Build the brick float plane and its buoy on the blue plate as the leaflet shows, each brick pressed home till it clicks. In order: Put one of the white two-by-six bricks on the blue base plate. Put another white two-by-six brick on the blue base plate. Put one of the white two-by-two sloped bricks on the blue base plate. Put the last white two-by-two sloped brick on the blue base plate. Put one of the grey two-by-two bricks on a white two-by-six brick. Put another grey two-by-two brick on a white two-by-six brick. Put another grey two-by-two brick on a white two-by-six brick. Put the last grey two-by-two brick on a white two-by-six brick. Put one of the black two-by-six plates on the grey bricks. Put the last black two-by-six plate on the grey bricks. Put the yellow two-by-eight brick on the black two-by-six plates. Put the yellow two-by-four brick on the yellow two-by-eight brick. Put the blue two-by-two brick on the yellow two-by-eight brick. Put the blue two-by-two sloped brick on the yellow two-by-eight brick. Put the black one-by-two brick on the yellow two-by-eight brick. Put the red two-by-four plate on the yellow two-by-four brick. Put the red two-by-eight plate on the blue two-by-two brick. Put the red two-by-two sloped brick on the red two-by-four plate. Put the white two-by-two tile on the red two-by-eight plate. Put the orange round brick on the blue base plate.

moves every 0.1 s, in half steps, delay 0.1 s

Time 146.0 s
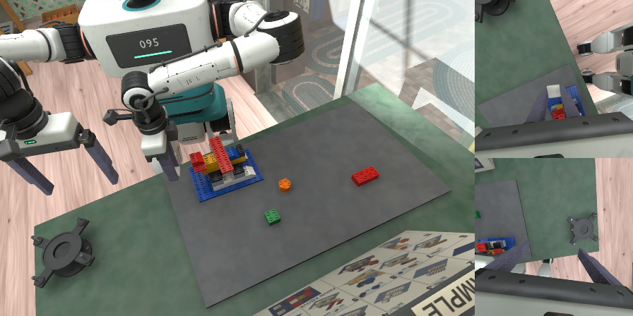C551 R406624339500600500401500487128e345567382 L443653368500600500490500600031e514581391

L557432525500572500500
L569462529500584500500
L571488528501588498500e565514531
L571504528501590498500e561518534
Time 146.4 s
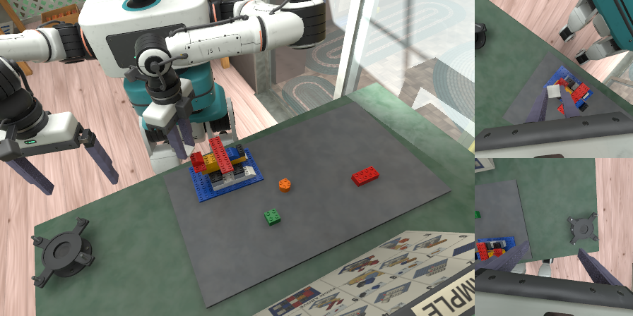C551 R406624339500600500401500487128e345567382 L456640374499600499544501590031e525578398

L569512529501588498500
L561530527501578498500
L550548521501566498500
L532546513501542498500
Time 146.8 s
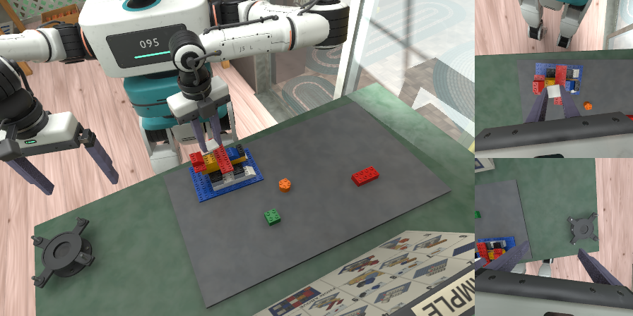C551 R406624339500600500401500487128e345567382 L470645379500600500588500547031e539584405

L515534506500518500500
L504518502
hold
L500500500500500500500
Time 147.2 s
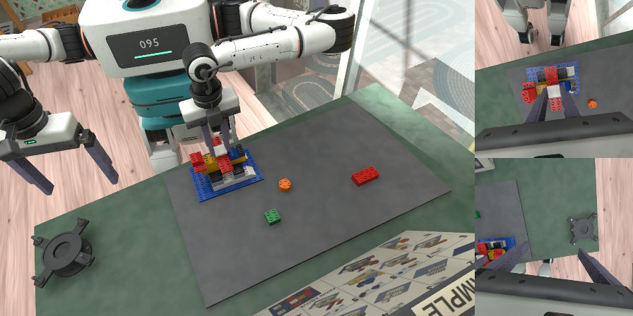C551 R406624339500600500401500487128e345567382 L473651381500600500594500535031e543589408

hold
hold
L499506497
L499512497
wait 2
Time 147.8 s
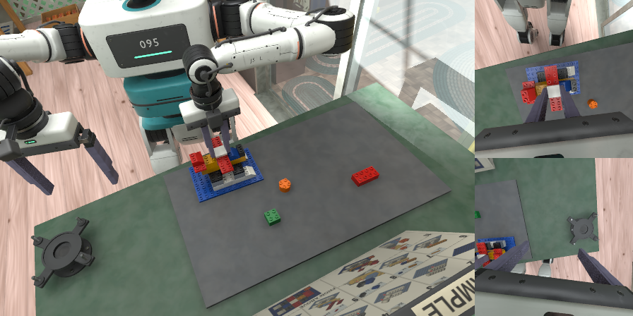C551 R406624339500600500401500487128e345567382 L473652380500600500594500535031e543590407

L500502500
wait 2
L500514500
L500524500e500502500
L500522500e500502500
hold
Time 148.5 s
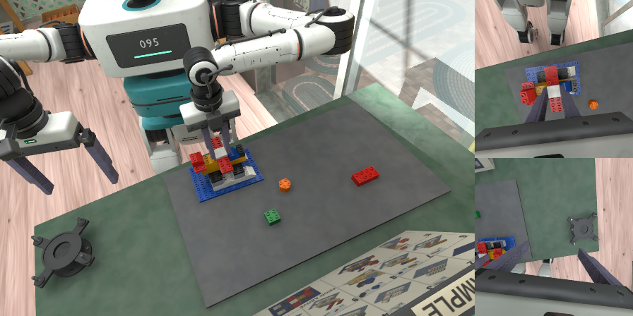C551 R406623339500600500401500487128e345567382 L473653380500600500594500535031e543590407

hold
L500510500
L500502500500502500510
L500500500500502500508
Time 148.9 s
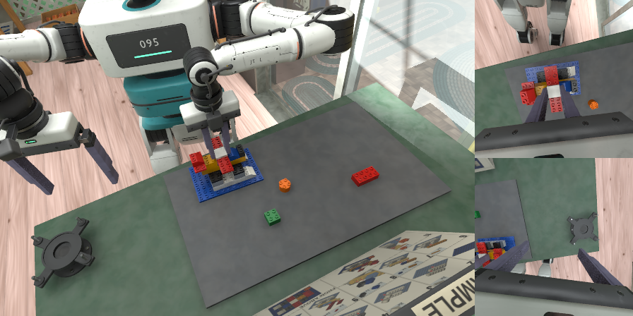C551 R406624339500600500401500487128e345567382 L473653380500600500594500535031e543589408

L500500500500500500500
hold
L500496500
L498482499
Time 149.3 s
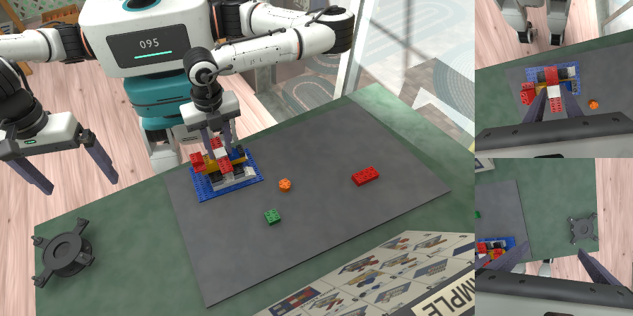C551 R406624339500600500401500487128e345567382 L473653380500600500594500534039e543589408

L503470499
L522476494500498500500
L547490485500494500509
L582500472500490500500
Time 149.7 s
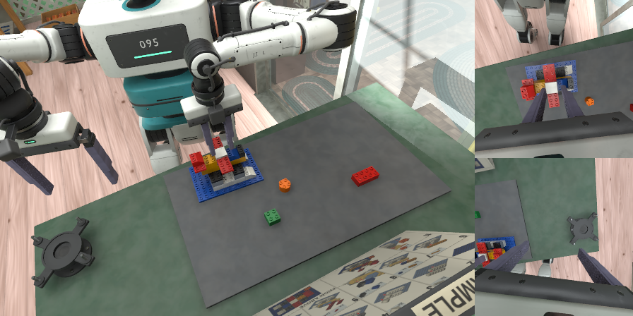C551 R406624339500600500401500487128e345567382 L476649379500600500594500535039e544588409

L612506463500486500500
L625526460500484500500e549522564
L625548460501484498500e540524556
L606570465501486498500e529528543
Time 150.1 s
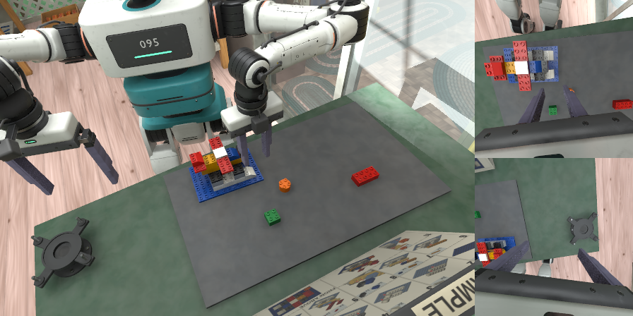C551 R406624339500600500401500487128e345567382 L500652371499600500589501545048e554592421

L582582472498490499500
L547568485498494499500
L516542495
L501520498
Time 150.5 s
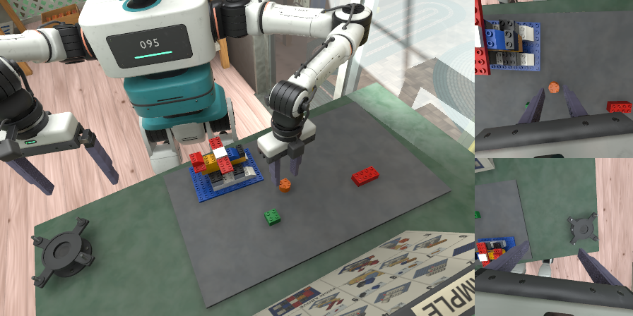C551 R406624339500600500401500487128e345567382 L515667366499600500586501551048e559598427

hold
hold
hold
L498516499
L499532497500498500500
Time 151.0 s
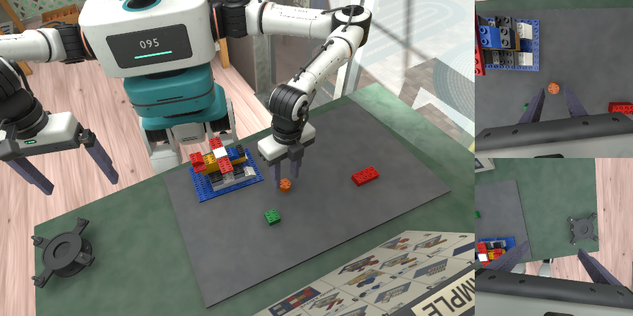C551 R406624339500600500401500487128e345567382 L515669366500600500586500551048e559599427

L500532500
L500522500
L500512500
L500504500500500500460
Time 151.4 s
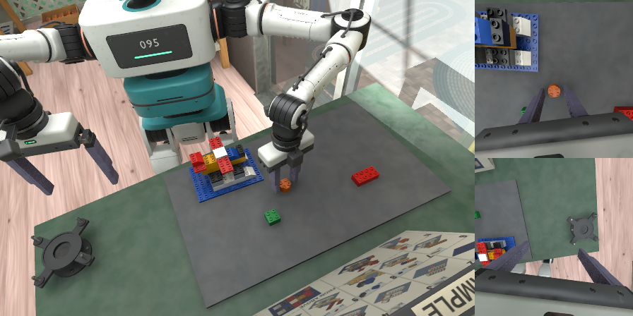C551 R406624339500600500401500487128e345567382 L515675366500600500586500552048e558601427

L500500500500500500460
L500500500500500500460
hold
L500500500500500500460
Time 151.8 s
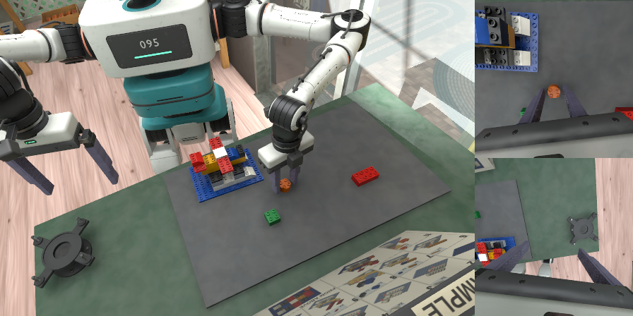C551 R406624339500600500401500487128e345567382 L515675366500600500586500552036e558601427

L500500500500500500490
L500496500500500500490
L496478500500500500490
L485456498500502500500
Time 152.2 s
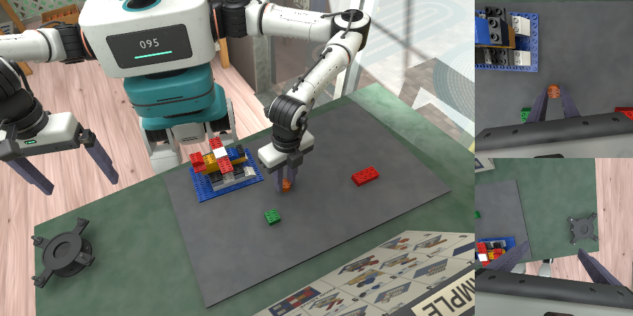C551 R406624339500600500401500487128e345567382 L515674366500600500586500552030e558601427

L450424495500506500500
L416400490500508500500e466454447
L389392489501510498500
L374400488501512498500
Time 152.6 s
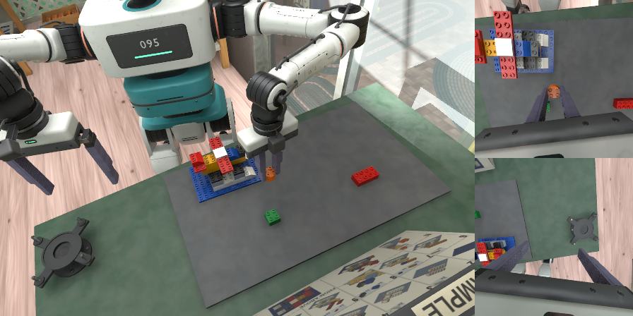C551 R406624339500600500401500487128e345567382 L502656365500600499588500548030e555595421

L369432489502514501500
L370468487501514503500e419470428
L374506488499512502500
L387534490499510502500
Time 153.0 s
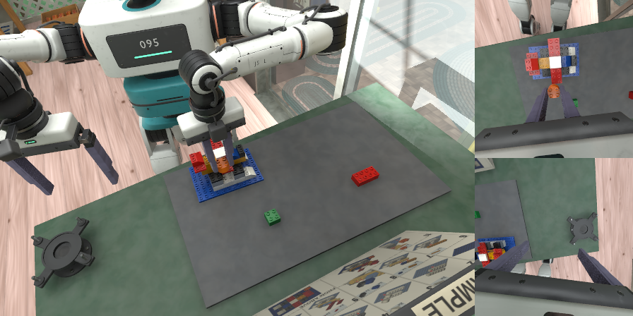C551 R406624339500600500401500487128e345567382 L473644362500600500592499539030e538586404

L422564493499508502500
L459586496
L484594496e494542490
L496588498e502538496
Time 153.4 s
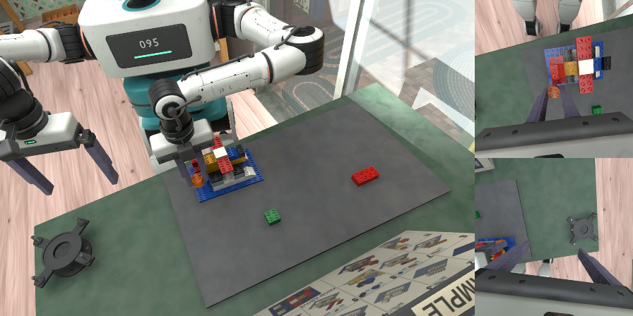C551 R406624339500600500401500487128e345567382 L458659361500600500594499534030e525591394

L500566500
L502542501
L502518501
hold
